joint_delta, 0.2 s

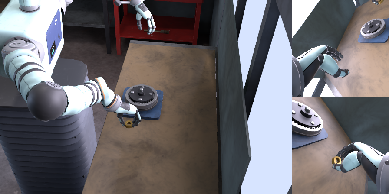R joints 96 82 -116 142 46 -63 114, 383 -226 943, 0 0 -100, 99 15 0, 20, tips 13 22 104, 20 56 105, 4 54 105. L joints 46 85 -32 131 100 -72 45, 416 233 1056, 0 0 -100, -82 57 0, 38, tips 13 -14 104, 20 -65 105, 6 -65 105. Torso joints 279. Camera 483 -1050 1822, -4 74 -67, 100 5 0

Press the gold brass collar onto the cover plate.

R536400537491586425573485t502524492i498487496m500488495 L497501500501498503499500t500500500i500500500m500500500
